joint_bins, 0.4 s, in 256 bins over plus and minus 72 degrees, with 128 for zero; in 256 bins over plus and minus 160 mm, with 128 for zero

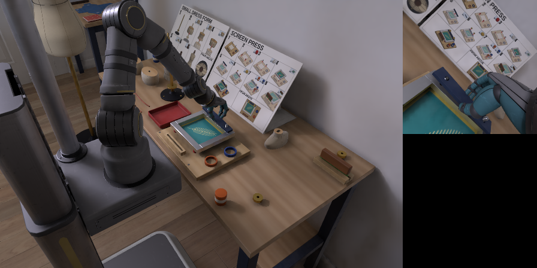R joints -58 31 -40 129 -22 -12 51, 466 128 72, 4 5 -100, 100 2 5, 19, tips 13 24 104, 17 55 105, 3 55 105. Torso joints 530. Base. Camera -99 -613 762, 42 64 -64, 83 -56 0

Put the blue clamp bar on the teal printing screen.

133 129 134 123 125 136 129 14 128 128 128 128 128 128 128 128 128 128 128 128 128
